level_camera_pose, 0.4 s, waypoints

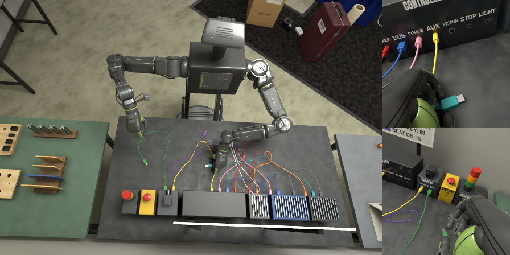R -171 1028 419, 38 92 -4, -8 -1 -100, 4, tips 17 33 106, 18 61 108, 6 44 74, -10 40 66, -21 39 59. L 184 1262 302, -37 93 -5, -16 -1 99, 13, tips 17 -27 106, 18 -67 107, 6 -43 74, -10 -40 65, -22 -40 57. Base. Camera 1258, 5 92 40, 100 -6 0
R457757355538592496492499400004t500500500i500500500m500500500r500500500l500500500 L546815326463593495484499599013t500500500i500500500m500500500r500500500l500500500 B500500500

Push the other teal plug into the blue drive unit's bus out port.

Ri500500499 L547816326462593495484499599012t500499500i499500500r500500501l500500502
